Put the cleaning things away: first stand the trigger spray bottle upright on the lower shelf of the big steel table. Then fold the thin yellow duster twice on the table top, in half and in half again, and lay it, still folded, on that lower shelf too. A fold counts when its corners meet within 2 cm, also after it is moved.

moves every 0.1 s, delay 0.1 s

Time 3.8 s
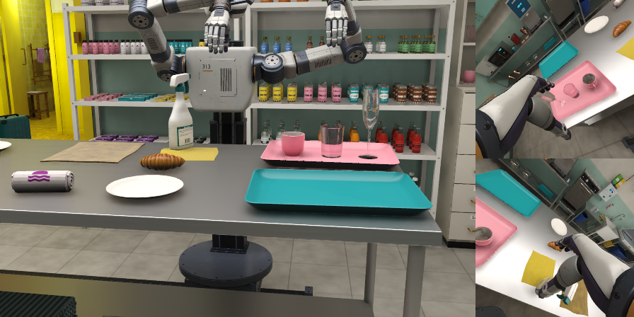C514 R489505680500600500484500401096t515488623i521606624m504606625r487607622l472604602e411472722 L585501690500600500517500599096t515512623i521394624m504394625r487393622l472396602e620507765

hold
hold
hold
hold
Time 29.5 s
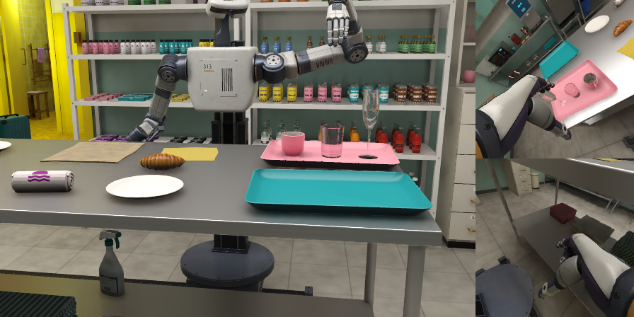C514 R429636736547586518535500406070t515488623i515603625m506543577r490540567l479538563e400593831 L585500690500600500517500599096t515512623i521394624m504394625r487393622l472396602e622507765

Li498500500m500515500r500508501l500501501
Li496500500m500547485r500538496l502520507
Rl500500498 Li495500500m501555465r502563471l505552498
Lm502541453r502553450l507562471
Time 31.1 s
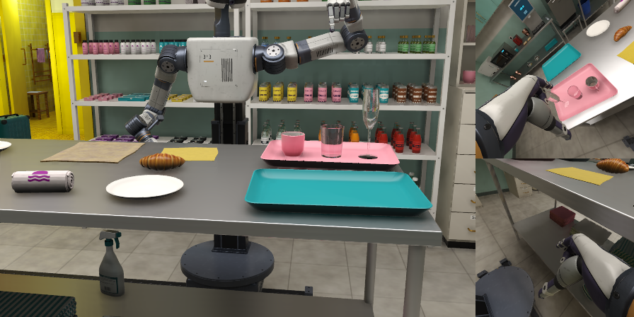C514 R429623736547587518535500406071t515488623i515603625m506543574r490540566l479538560e400583831 L585488690500600500516500599072t515512623i515394624m506456574r490460566l479461560e622495766

R500480500e501479500 L500480500e500480499
R500479500e500479500 L500480500e500480500
R500479500e500479500 L500479500e500479500
R500482500e501479500 L500482500e501482499
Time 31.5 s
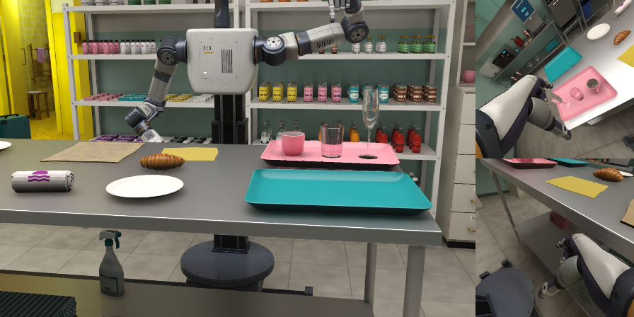C514 R429614736547587518535500406071t515488623i515603625m506543574r490540566l479538560e400574831 L585479690500600500517500599072t515512623i515394624m506456574r490460566l479461560e622486766

R500489500e502482500 L500488500e502490497
hold
hold
hold
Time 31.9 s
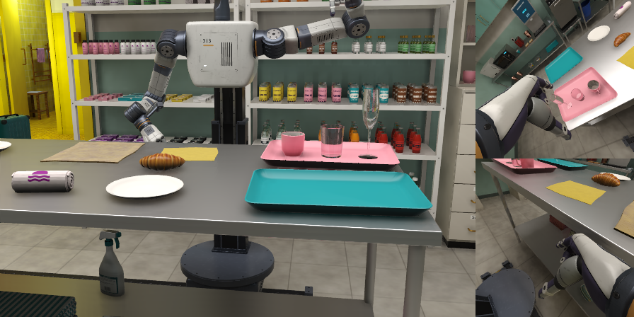C514 R429611736547586518535500406071t515488623i515603625m506543574r490540566l479538560e400567831 L585475690500600500517500599072t515512623i515394624m506456574r490460566l479461560e623482765

hold
R500499500
hold
Le500502495
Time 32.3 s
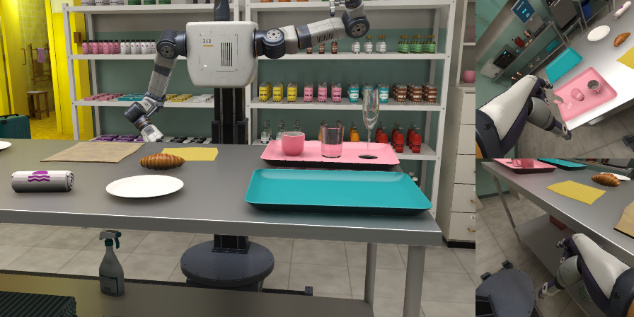C514 R429610736547586518535500406071t515488623i515603625m506543574r490540566l479538560e400567831 L585475690500600500517500599072t515512623i515394624m506456574r490460566l479461560e623482765

Le501508489
Le501511486
R501496503499499499500t500510502i499489501 L496504498501500501500t500490502i500510502
R502489508497499497500t500512502i499488501 L489510496502502503500t500488501i500511501
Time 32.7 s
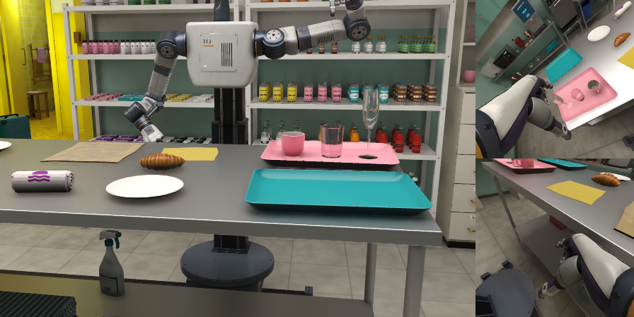C514 R429610736547586518535500406070t515488623i515603625m506543574r490540566l479538560e400567830 L585475690500600500516500599071t515512623i515395624m506456574r490460566l479461560e623484761

R504482514494498494500t500514501i500488500 L481518494502503505500t500487501i500514501
R506476518493497492500t500511500i500491500 L474526491503504506500t500489500i500511500
R507472519492497491500t500509500i500491500 L469531488504505508500t500489500i500511500
R507471516492497491500t500509500i500496500 L465535485505505509500t500496500i500504500
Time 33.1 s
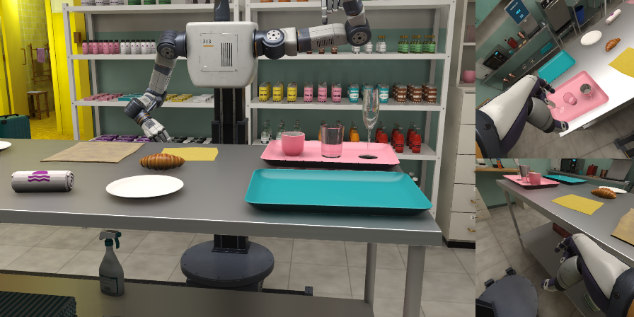C514 R431602742554583513538489408045t515505625i515587626m506543574r490540566l479538560e401563837 L576483687493600504521498598046t515496625i515412626m506456574r490460566l479461560e623490756

R507472511493498491500t500503500i500497500 L463537485505505510500t500485499i500515499m500500498r500500498l500500498e497529474
R506474505494499493500t500502500 L463538486505506510500t500497500i500502500m499500500r500500499l500501500e493538467
R506476499495500495500t500498500i501500500 L462538485505506510500i500503500m500500501e490539466
R506479492496501496500t500505500i501494500m500500499r500500499l500501499 L462537484505506510500t500503500i500495500m500500501r500500501l500500501
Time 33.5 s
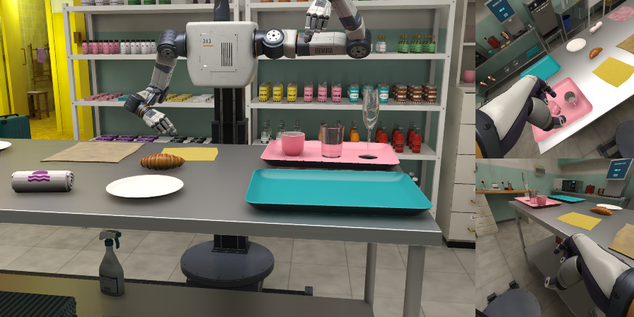C514 R434591746563578506538476410038t515510625i515583626m506543574r490540566l479538560e403558843 L561498681479597511529495595032t515486624i515422625m506456574r490460565l479461559e622501746

R504482485497502498500t500501500i500499500m501500500r500501500 L462537485505505509500
R503484478499503499500t500507499i500492499m500500499r500500499e496514484 L462537486504505509500
R503487471500504501500t500500499i500502500m500500501r500500501e492519476 L461537487504504508500
R503490464502505503500i500503500e488522469 L461537487503502507500
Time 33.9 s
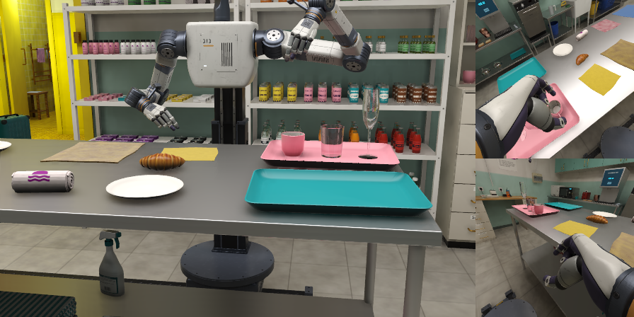C514 R436583739565576502534473410031t515514624i515577625m506543574r490540565l478539559e403561840 L545514674468593520537493593035t515488624i515418625m506456574r490460566l479461560e618514736

R502493459503506505500t500497500e485524461 L461537487502501506500
R501494455503507505500e486525454 L461536489501499505500
R501495453503507506500e488525448 L460537491501498504500
R502495452504507506500e491523444 L459536492500496502500
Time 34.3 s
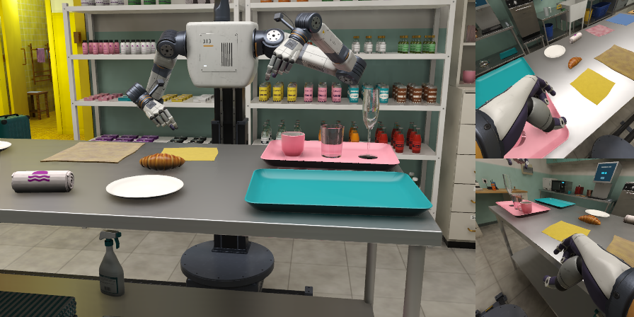C514 R438580721560580499528478407036t515512624i515582626m506543575r490540566l478539559e398570824 L528529669461589523539494592035t515488624i515418625m506456574r490460566l479461560e612527728

R502494451504508506500e494519441 L458536492499495501500
R501494452504508506500e498516442 L459535493498493500500
R501495452503507506500e500512441 L459535495498491498500
R502495453503507507500e502508442 L458534496498490497500
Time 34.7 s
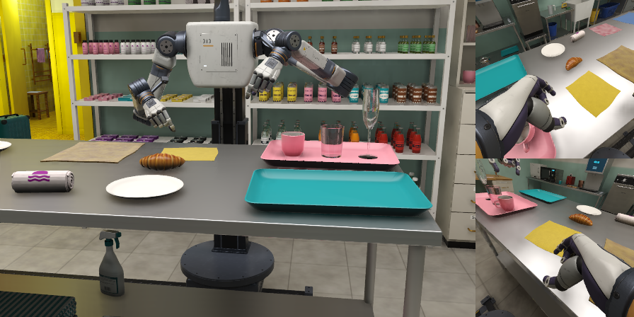C514 R439578701552585498520486403036t515512624i515582626m506543575r490540566l478539559e396579800 L511544665458589519531495595035t515488624i515418625m506456574r490460566l479461560e602538721

R502495452504507507500e504504442 L457534496497490497500
R501495452504507506500e506500443 L457535496496490496500
R501495452504507506500 L457535496496489496500
R502495454503507506500 L459534496497489496500
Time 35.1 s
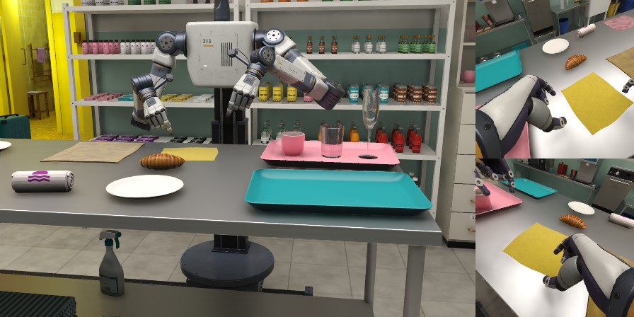C514 R440577681544590499512493401036t515512624i515582626m506543575r490540566l478539559e398581776 L494559662461592510517497598035t515488624i515418625m506456574r490460566l479461560e588549714

R502495457503507506500 L462531496497490497500
R502496463502506505500 L467527497497492497500
R501497470502505504500 L473522497498493498500
R501498477501503503500 L479517498498495498500
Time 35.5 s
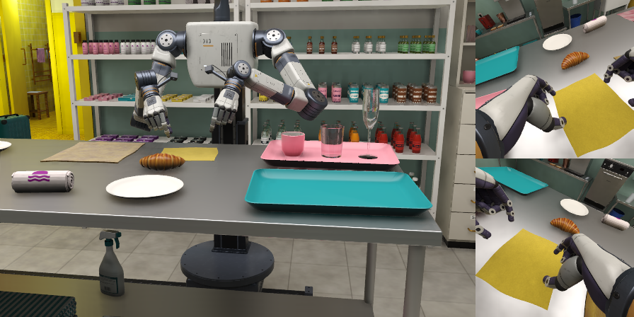C514 R441575664536593499503498400036t515512624i515582626m506543575r490540566l478539559e402577756 L479571660465594502504500600035t515488624i515418625m506456574r490460566l479461560e571558710

R500498485501502502500 L486511499499497499500
R500499493
hold
hold
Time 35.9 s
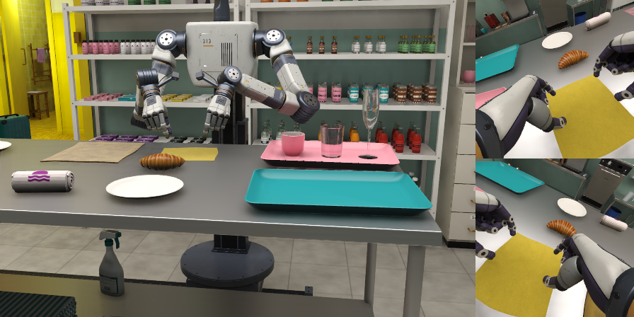C514 R441575659534594500501499400036t515512624i515582626m506543575r490540566l478539559e404575750 L474575659466594500500501600035t515488624i515418625m506456574r490460566l479461560e564561710

hold
R500512502 L500512501
R501524503501501500500 L501524502
R501529504 L501529503501500500500
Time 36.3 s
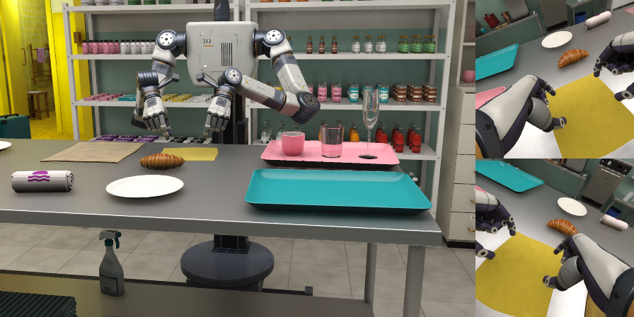C514 R441578659534594499501499400036t515512624i515582626m506543575r490540566l478539559e404576751 L474578659466594500500500600035t515488624i515418625m506456574r490460566l479461560e565561710

R501526503 L501527503
R501522503 L501522503
R500517502501500500500 L501517502
R500510501 L500509501
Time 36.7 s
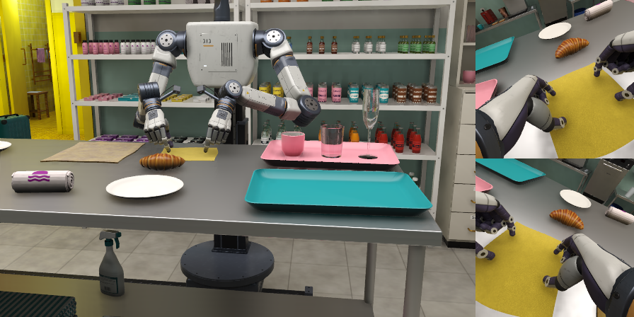C514 R442588661534594500500500400036t515512624i515582626m506543575r490540566l478539559e404578756 L474588661466594500500500600035t515488624i515418625m506456574r490460566l479461560e566565715

hold
L500500500
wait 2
R500500500
R500501500 L500501500
R500502500 L500502500
R500503500 L500503500
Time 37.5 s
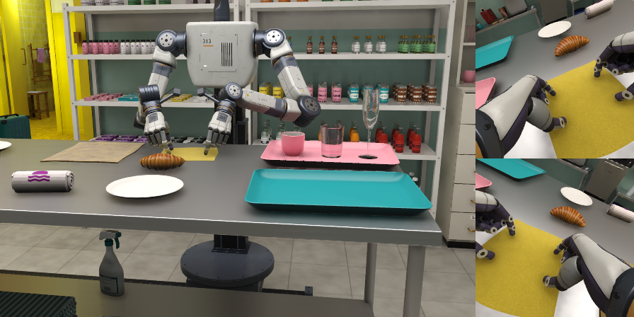C514 R441590661534594501500501400036t515512624i515582626m506543575r490540566l478539559e405579757 L474590661466594500500500600035t515488624i515418625m506456574r490460566l479461560e566566716

L500502500
R500502500 L500502500
R500503500 L500502500
L500502500
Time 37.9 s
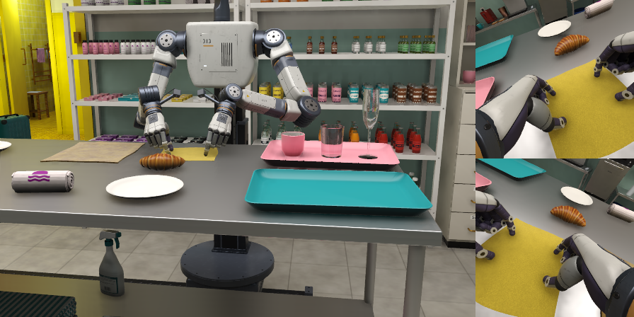C514 R441590661534594501500501400036t515512624i515582625m506543575r490540566l478539559e405579758 L474590661466594500500500600035t515488624i515418625m506456574r490460566l479461560e566566717

R500503500 L500503500
hold
R500503500 L500503499501499499500
Ri499500500 Lt499501500
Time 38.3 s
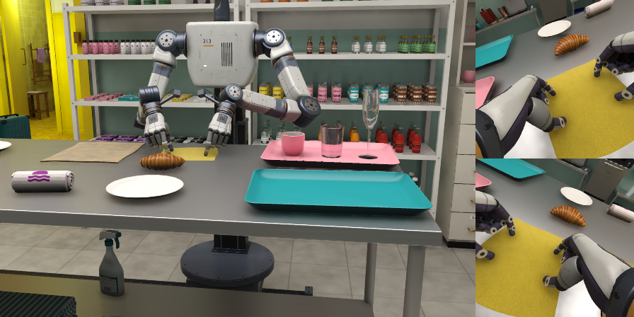C514 R442590661534594500500500400036t515511624i515582625m506543575r490540566l478539559e405579758 L475591661465594500500500600035t516487624i515418625m506456574r490460566l479461560e566566717

hold
Rt500506500i500495500 L500502500t499495500i499505500
R500503501t500505500i500495500 L500502501
R500503503t500505500 L500503503t500495500
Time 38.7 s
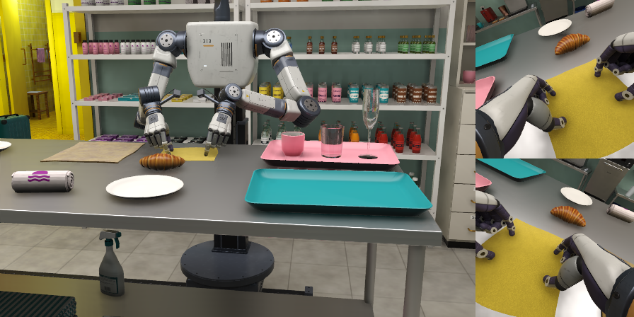C514 R442590661534594500500500400033t515514624i515580625m506543575r490540566l478539559e405579758 L475591661466594501500499600033t515486624i515420625m506456574r490460566l479461560e566566717

R500503504t500504500i500495500 L500503504t500496500i500505500
R500503504t500504500i500495500 L500503504t500496500
R500503504i500495500 L500502503t499497500i500505500
R500503504t500503500i500495500 L500502503t499497500i500505500
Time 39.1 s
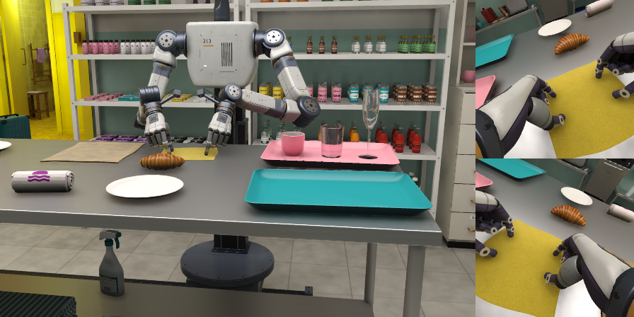C514 R442590662534594500500500400026t516519624i515576625m506543575r490540566l478539559e405579759 L475591662466594500499499600026t515481624i515424625m506456574r490460566l479461560e566566717

R500503504t499503500i499495500 L500503504t500496500i500505500
R500503504t499504500i499495500 L500503504i500505500
R500503504i500495500 L500503504t500497500i500505500
R499503504t500504500i500494500 L500502504t500497500i500505500
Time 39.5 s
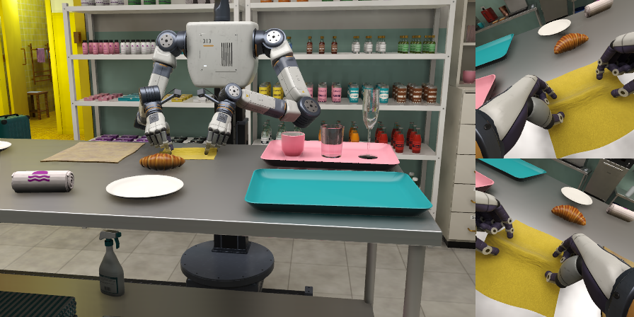C514 R442590664534594500500500400020t515522624i515572626m506543575r490540566l478539559e404580760 L474590663466594500499499600019t515477624i515428625m506456574r490460566l479461560e566567718

R499503504t500504500i500494500 L500503504t500497500i500506500
R500503504t500504500i500494500 L500503504t500497500i500506500
R500503504t500504500i500494500 L500503504t499497500i500506500
R500503504t500504500i500494500 L500503504t499497500i500507499
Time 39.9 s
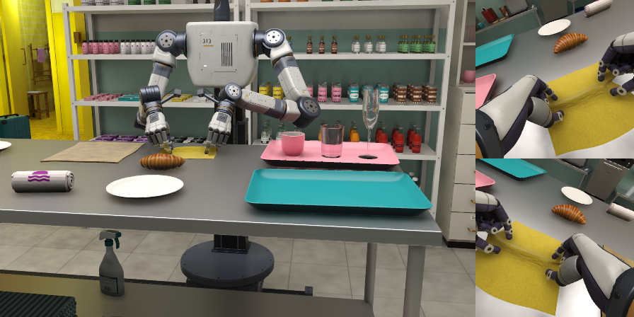C514 R442590665534594500500500400013t515527624i515566626m506543575r490540566l478539559e404580761 L474590665466594500499500600013t516473624i515433626m506456574r490460566l479461560e566567718

R500502504t500504500i500494500 L500503504t499496500i500507499
R500503504t500504500i501494500 L500503504t500502500i501506500
R499503503t500504500i501493500 L500503504i500504500
R499503503t500505500i501493500 L500502504i500504500
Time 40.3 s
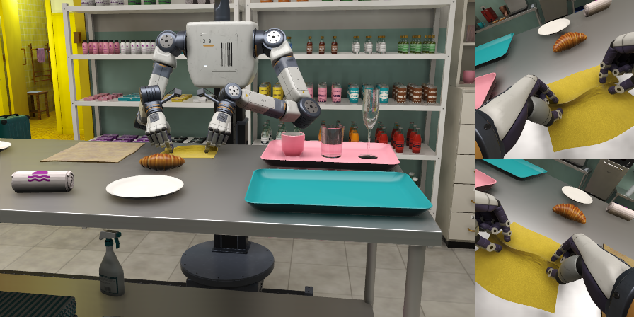C514 R442590666534594500500500400005t515531624i516559626m506543575r490540566l478539559e404580763 L474591666466594500499499600007t516470624i516440626m506456574r490460566l479461560e567567719

R500502504t499505500i500493500 L500503504i500506500
R500503504t500505500i501493499 L500503503
Rt500505500i501493498 Li501506500
Rt500505500i501494498 L500503502i501507499
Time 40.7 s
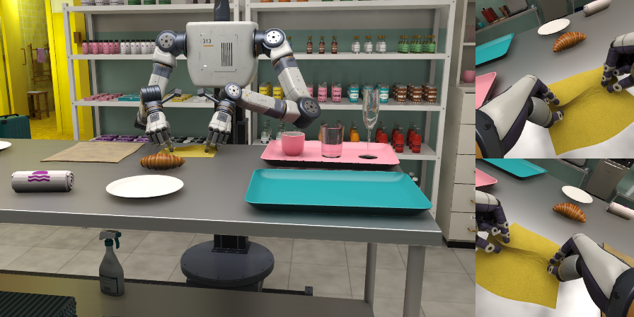C514 R442590668534594500500500400000t515536625i517553626m506543575r490540566l478539559e404580764 L474590667466594500499499600007t516473624i516445626m506456574r490460566l479461560e567568719

Rt500506498i501492497m500500499 Li501507498
Rt502520492i504478491m500500497r500500497l501500498 Lt499499500i500502499
Rt504532484i507466482 L500502500t500484496i502513494m500500498r500500499l500500498
Rt505537481i508463478m500500497r500500497l501500497 Lt502472490i505523487m500500497r500500497l501500497
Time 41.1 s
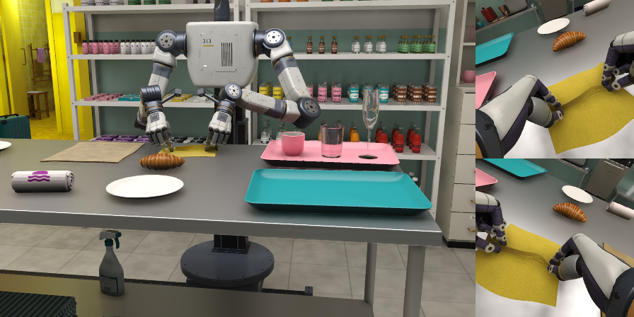C514 R442590668534594500500501400000t515537625i517551625m506544573r490540565l479539558e404580764 L474591668466594501499499600001t516471624i518455624m506456574r490460566l479461560e567568720

Ri508464477m500500497r500500497 Lt504463484i507530479m500500497
Rm500500497r500500497l500500498 Lt503464484m500500497r500500497l501499497
R500501500m500500497r500500497l500500498 L500500499i507532479m500500497r500500497
R499500499m500500497r500500497l500500498 L500499499m500500497l500500498
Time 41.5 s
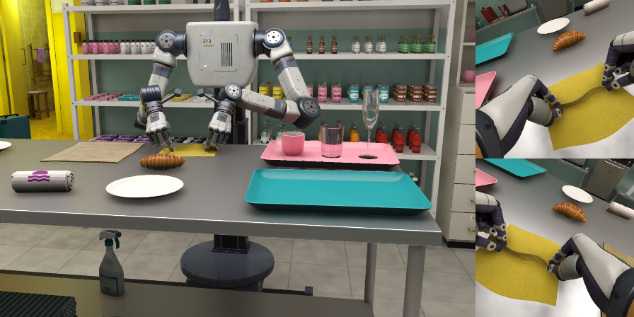C514 R442590668534594501500501400000t515538625i517550625m506544569r490540561l479540555e404580764 L474591668466594501499499600000t516467623i517453624m506456570r490460562l479460556e567568720

R499499499m500500497l500501498 L500498499m500500497r500500497l500500498
R500497500t503531486i506470484m500500497r500501497l500501498 L500496500t504465484i508534478m500500497l500500498
R500494501t502523491i504478489m500500497l500501498 L500494500m500500497r500499497l500499498
R500492500t501519493i503482492m500500497r500501498l500501498 L500492500t504464484m500500497l500499498
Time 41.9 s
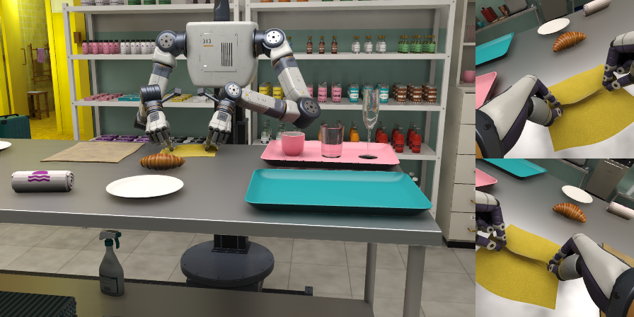C514 R442590668534594501500501400000t515537625i517550625m506544565r490540558l478541553e403580763 L475590668466594501499499600000t516467623i517453624m506456566r490460559l479460554e567568719

R500490499i503481492m500501498r500501498 L500490500r500499498l500499498
R500489500l500501499 L500489500m500499498r500499498
R500489500m500501499r499502499 L500489500t504464483l500499499
R500490500 L500491500r499499499
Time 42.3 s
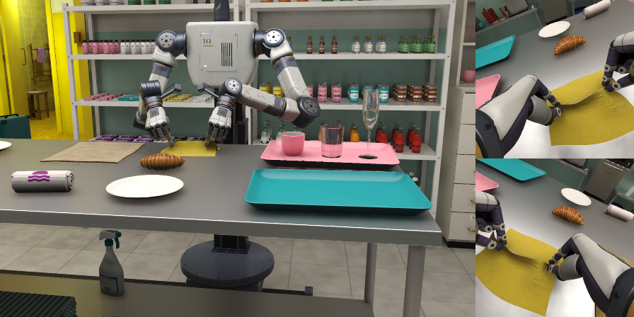C514 R442586668534594501500501400000t516537625i518550625m506545563r490541556l478542551e403580762 L475586668466594501499499600000t516466624i517453624m506456563r490459557l478459551e566567718

R500494500 L500495500r499498499
L500498500
hold
hold
hold
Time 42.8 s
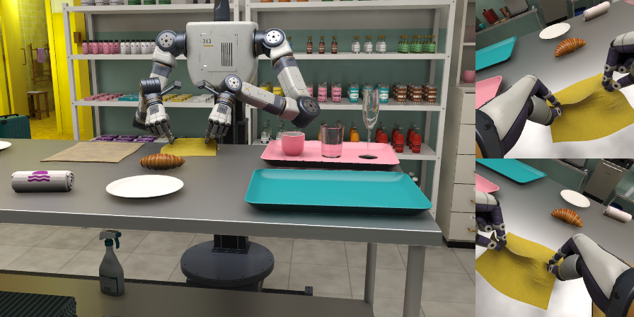C514 R442583668534594501500501400000t516537625i518550625m506545562r490543556l478542551e403579760 L475584668466594501499499600000t516466624i517453624m506455563r490457556l478458551e566566717

R500493499 L499493499
R500486499502500500500 L499486499501501500500
R500478500503501500500 L500478500503502500500
R501475504504502500500 L501475501505503500500
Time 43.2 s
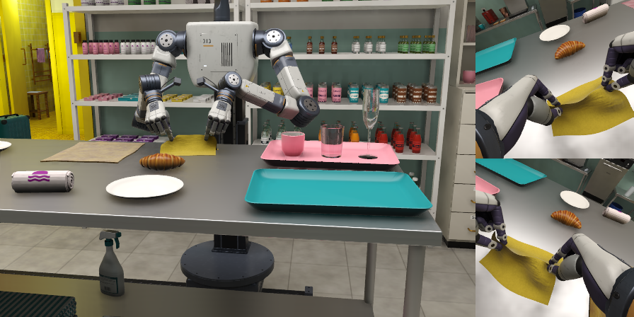C514 R442580668534594502500502400000t516537625i518550625m506545562r490543556l478542551e403578758 L474580668466594502500498600000t516466624i517453624m506455563r490457556l478458551e565566716

R503476512506505499500t501520493 L502476506506505500500
R505480521509508499500 L503480512508508499500e501489488
R507485528510510498500 L505485516509510498500
R508489530510510498500t502524491i504477489 L505489516510511498500
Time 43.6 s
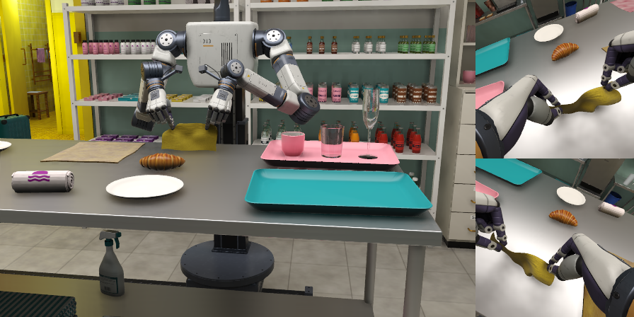C514 R443570674535593508491512401000t516537625i518550625m506545562r490543556l478542551e404577753 L475571671467593514509488599000t516466624i517452624m506455563r490457556l478458551e564562711

R506494529511511498500t502527489i504474487e502501500 L504494515511511498500
R505500524512510498500t503530486i505471484e493497498 L503499511512510498500
R501512509514506497500t504533484i507468481e484493496 L500511501514507497500
R498523495515503497500t503532485i506469482e479489494 L497523490514504496500
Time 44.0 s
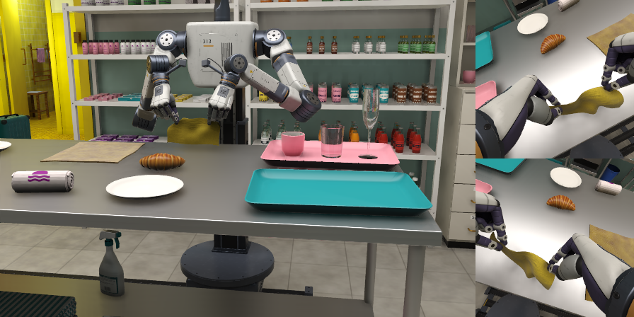C514 R445569685540590517478527406000t516538625i517551625m506545562r490543556l478542551e404577753 L477569678473590533523473594000t516466624i517452625m506455563r490457556l478458551e565559708

R494527483512501497500t503528488i506472485e476486492 L494528481511501497500
R493526478507500498500t502522491i505477489e476486492 L493526478508500498500
R492523476503500499500t502525489i505473486e485489493 L493523477
R493520477501500499500t503529487i506470484 L493520477
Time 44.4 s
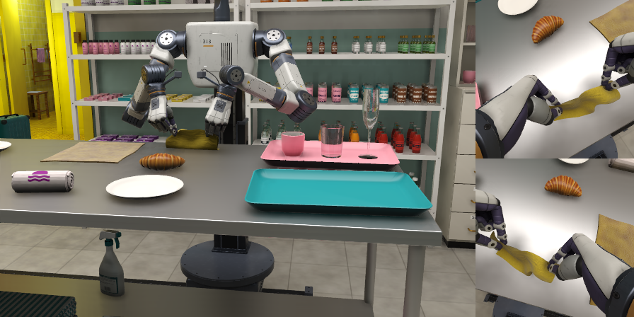C514 R443579679542586529477541412000t515538624i517552626m506545562r490543556l478542551e395572749 L475579670476585547523458588000t515466624i517452625m506455563r490457556l478458551e561559707

R494517479t503532485i507467481 L494517479
R495514482t504535482i508464478 L495515482
R495511485t503528487i506470484 L496511486
R497508490t501520492i504478490m500501499r500501499 L497508489
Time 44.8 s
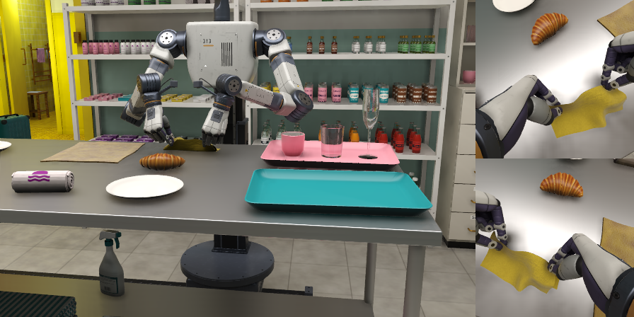C514 R441586670543585530478542412000t516539624i517551626m506545562r490543556l478542551e395570747 L473586662477585547523458588000t515466624i517452625m506455563r490457556l478458551e557559705

R499504495t501518493i504480491 L498504494
Rm501500500
R500500500m500499501
hold
hold
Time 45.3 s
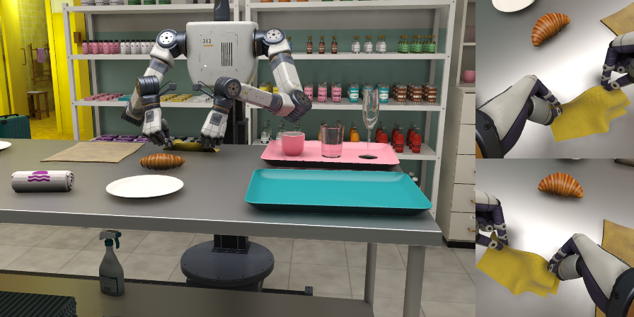C514 R441587668543585530478542412000t515538624i516552626m507545562r490543555l478542551e395570746 L472588660476585547523458588000t515466624i517452625m506455563r490457556l478458551e556559705

R500501503
R501502506
R502502508r500500501
R502501508
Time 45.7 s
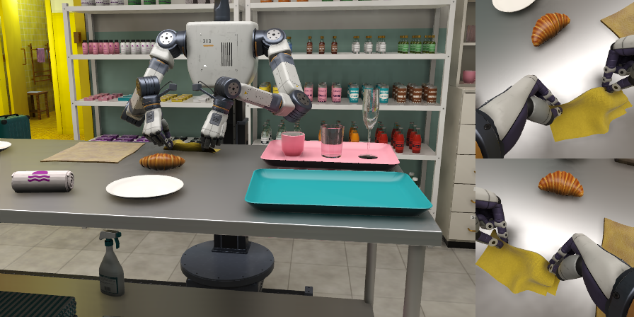C514 R441588670543585530478542412000t515538624i516552626m506545562r490543555l478542551e395570747 L472588660476585547523458588000t515466624i517452625m506455563r490457556l478458551e556559705

hold
hold
hold
R499500498t501515495i503483493m500500501l500500501 L500499498t503469486i506530481m500500501r500500501
